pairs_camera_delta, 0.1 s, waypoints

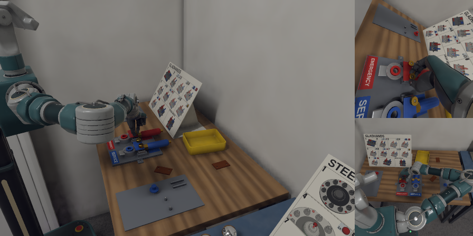R -197 66 1155, 1 90 45, 10 -44 89, 11, tips 15 35 123, 24 62 125, 5 60 124, -10 42 56, -22 42 51. Base. Camera 1530, -1 -89 -46

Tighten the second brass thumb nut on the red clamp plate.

position x=-1 y=+0 z=+2 rotation rx=+0.6 ry=+24.6 rz=+11.9 grip=-11 thumb thumb_x=+4 thumb_y=+23 thumb_z=-10 index index_x=-3 index_y=-15 index_z=-7 middle middle_x=+0 middle_y=-10 middle_z=-4 ring ring_x=+0 ring_y=+0 ring_z=+0 little little_x=+1 little_y=-1 little_z=+1 | base forward=+0 left=+0 turn_left=+0.0
